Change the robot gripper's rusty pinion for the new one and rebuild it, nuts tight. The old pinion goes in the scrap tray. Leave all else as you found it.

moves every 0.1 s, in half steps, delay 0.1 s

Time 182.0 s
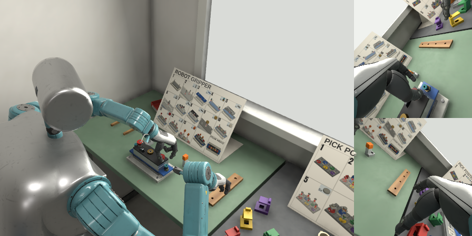C534 R536714445500600500575500566096t515488623i521606624m504606625e511711372 L494717501500600500407500464017t521477624i515432625m507457574e412678535

L486504554t493499500
L465504533t489494500
L444502495t490487499
L463498466t497495500
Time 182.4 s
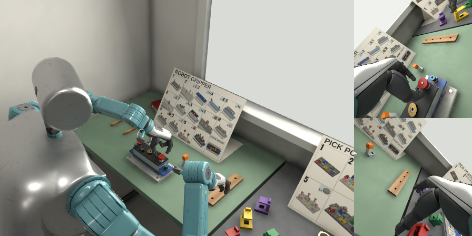C534 R536714445500600500575500567096t515488623i521606624m504606625e511711372 L487717506500600500407500464017t514476625i516431626m507457574e404679539

L500496460t501499500
L514498451t502501500e539498484
L512500445
L535500473t501501500i502509499
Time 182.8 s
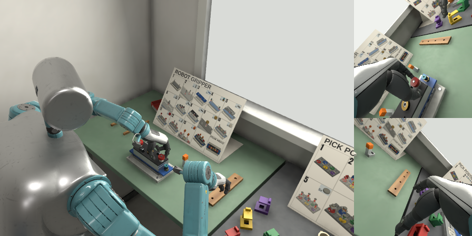C534 R536714445500600500575500566096t515488623i521606624m504606625e511710372 L488717497500600500407500464019t515475624i515425626m507457574e410679536

L559500513i501509498
L537500536i500502500
L498500540
L485502548i499499501
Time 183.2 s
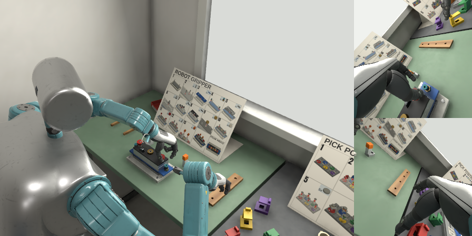C534 R536714445500600500575500566096t515488623i521606624m504606625e511711372 L494717501500600500407500464018t521477625i516431626m507457574e412679535

L486504554t493498500
L465504533t489494499
L444502495t490487498e459498518
L465502464t498495499
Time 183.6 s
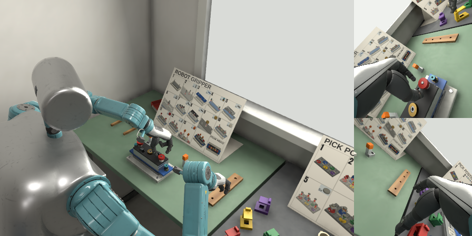C534 R536714445500600500575500567096t515488623i521606624m504606625e511711372 L487717506500600500407500464017t513476624i515431626m507457574e404679539

L501502456t501499500
L515502452t503501500
L510502447i502504499
L516502472t501501500i502509498
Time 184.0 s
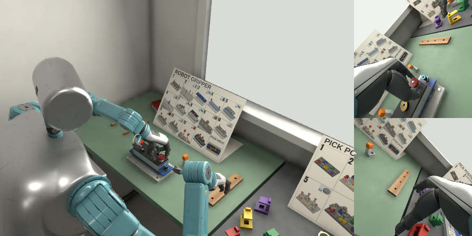C534 R536714445500600500575500566096t515488623i521606624m504606625e511711372 L488717497500600500407500463019t515475624i514425626m507457574e410680536

L527504510i501508498
L518504531i500502499
L499500532500492500500i500499500
L493498521500454500500
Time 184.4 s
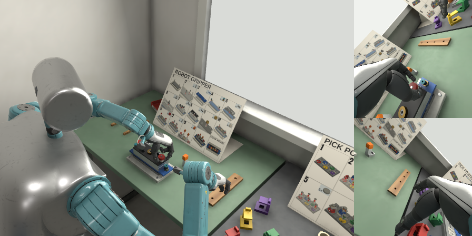C534 R536714445500600500575500567096t515488623i521606624m504606625e511711372 L491718501500600500408500462016t515476624i515432625m507457574e410680536

L497500508500414500500i500499501e556510466
L500502498500394500500e579508447
L500500498502396500500e579488449
L498498500502432500500e554480468
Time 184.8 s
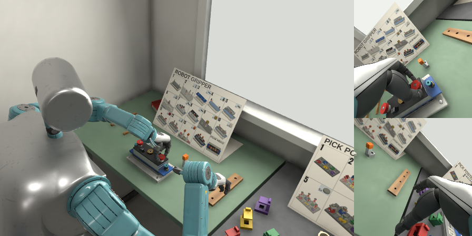C534 R536714445500600500575500566096t515488623i521606624m504606625e511711372 L490718502500600499452499412017t515476624i516431626m507457574e423681527

L500498500
hold
L500500498500500500500
Lt500497500i499503500
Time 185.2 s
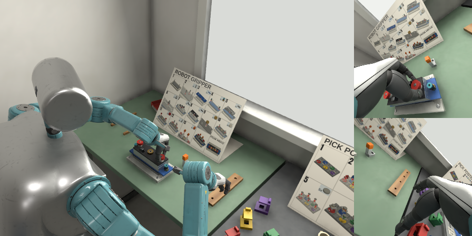C534 R536714445500600500575500567096t515488623i521606624m504606625e511711372 L490718502500600500463500407017t515476624i516431626m507457574e426679526

L500500500t500495500i500506500
Li500506500
Lt500501500
Lt501488497i502513496m500500499
Lt502474491i504525490m500500497
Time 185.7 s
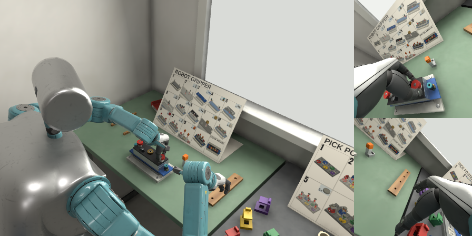C534 R536714445500600500575500567096t515488623i521606624m504606625e511711372 L490718502500600500463500407013t515474624i515435626m507457574e426679526

L500500500500502500500t504465485i506533484
L500500498500514500500m500500497e492484511
L498500500500530500500t503466486m500500497e482470524
L496500501500544500500t502468487m500500497
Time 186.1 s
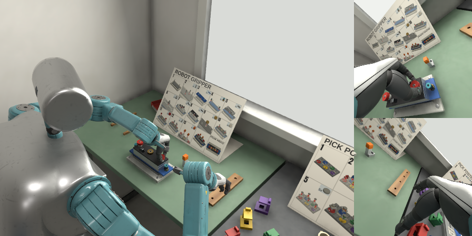C534 R536714445500600500575500567096t515488623i521606624m504606625e511710372 L491718501500600500453500412007t518470623i516438625m507457570e425676528

L495500503500552500500t500469487m500500497
L495500503500556502500e456484536
L495500503500558502500m500500497e455492532
L495500505500558500500
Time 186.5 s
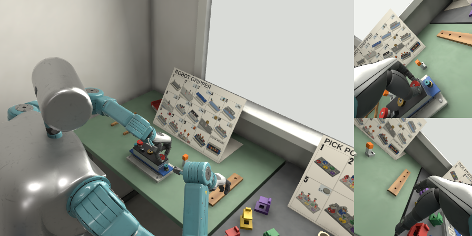C534 R536714445500600500575500567096t515488623i521606624m504606625e511711372 L491718501499600500422499437007t518469624i516437625m507457567e417674535

L495500507500558500500m500500497
L495500507502558500500
L497500508502556500500
L497500508500554500500t499469487i506531485m500499499
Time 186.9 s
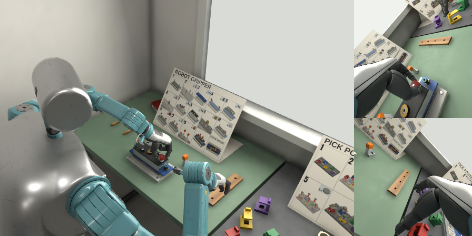C534 R536714445500600500575500567096t515488623i521606624m504606625e511711372 L490718501500600500403500474007t519469624i516437625m507457564e408673539

L497500510500554500500
L498500510500552500500
L498500510500552500500
L498500510500552498500t497470487m500499499e487484508
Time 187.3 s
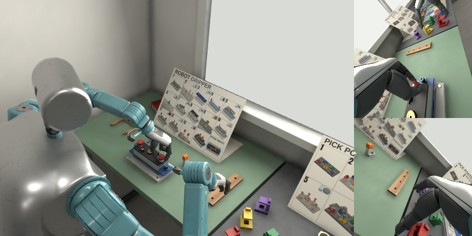C534 R536714445500600500575500567096t515488623i521606624m504606625e511711372 L490718501499600500401499513007t519469624i515437625m507456563e403671541

L500500510500552498500
L500500510500552500500
L502500510502552500500
L503500509502550498500
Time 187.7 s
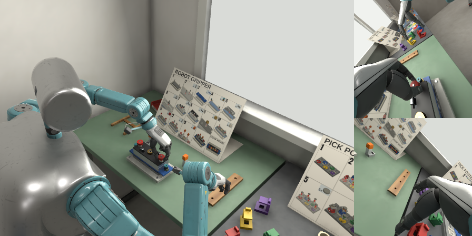C534 R536714445500600500575500567096t515488623i521606624m504606625e511711372 L490718501499600500413500549008t519469624i515438625m507455562e404669541

L503498509500544498500
L505498509500528500500
hold
Lt495470487i506532485
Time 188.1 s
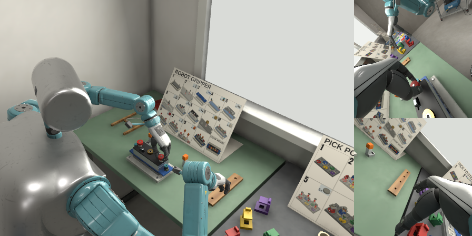C534 R536714445500600500575500567096t515488623i521606624m504606625e511711372 L490718501499600500425500566008t520469624i515438625m507455562e406670541

hold
L502500500500500500500
hold
hold
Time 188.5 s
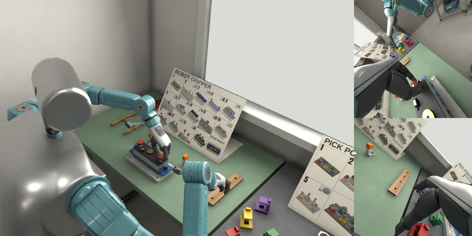C534 R536714445500600500575500567096t515488623i521606624m504606625e511711372 L489718501499600499425500566007t518469624i516439625m507455562e406670540

L503500505
Lt496473489i504526488
Lt498489496i501512496
Lt501500500i499500500
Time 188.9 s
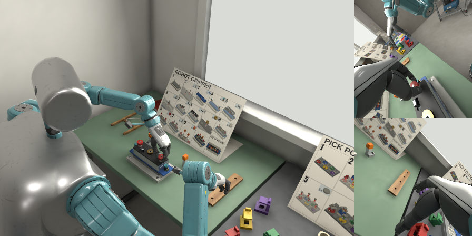C534 R536714445500600500575500567096t515488623i521606624m504606625e511711372 L489718501499600499425500566008t517470624i517438625m507455562e406670541

Lt501501500i500499500
Lt500501500i500498500
Lt499501500i500498500
Lt499504500i500496500m500500501
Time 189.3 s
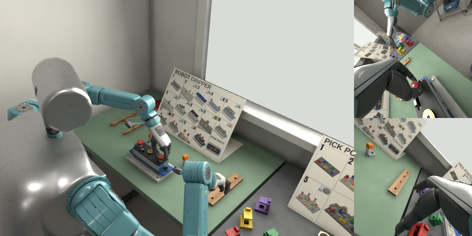C534 R536714445500600500575500567096t515488623i521606624m504606625e511711372 L490718501499600500425500566013t518473624i516435625m507455562e406670541

Lt498507500i500492500m500501505
Lt497507500m500501506
Lt497503500i499496500m499500506
Lm499500506
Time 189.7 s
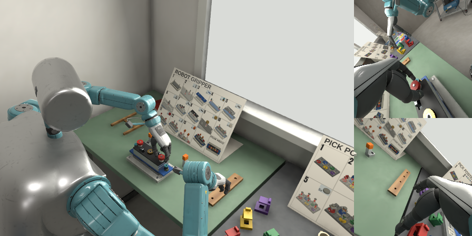C534 R536714445500600500575500567096t515488623i521606624m504606625e511711372 L490718501499600500425500566023t516479624i516428625m507456568e406670540

Lm500501505
Lm500501504
Lm500500502
hold
Lt500499500i500501500m500500501
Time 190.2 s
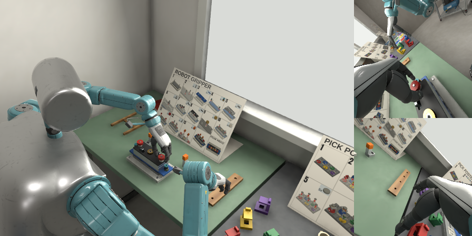C534 R536714445500600500575500567096t515488623i521606624m504606625e511711372 L490718501499600500425500566022t515479624i515428625m506456574e406670540

L501498508t500497500i500502500
L504494515502498498500t501488498i501512498m500500498
L504494513502470498500t500498500i500502500m500499500
L501498506502434498500t501491498i501510498m500500499
L498500502500414500500t500504501i500497501m500500502e481500507
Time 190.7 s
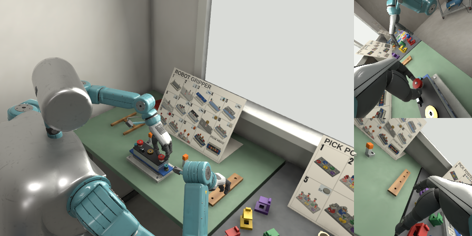C534 R536714445500600500575500567096t515488623i521606624m504606625e511711372 L491717503500600501416499554013t515473623i516432625m506456573e403669542

L500498500500408500500m500500501
L502500500500404500500t500506502i499496501
L502500498500400498500t500503501
L502500498500396498500t500501500i499500500
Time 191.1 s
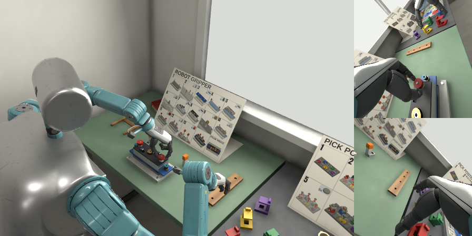C534 R536714445500600500575500567096t515488623i521606624m504606625e511711372 L490717503499600501401499489018t515476625i515430626m506456574e406671540

L502500498500396500500
L502500498500396500500i500501500e580514452
L500500498502394500500t500498500e583500448
L500500500502410502500e572480454
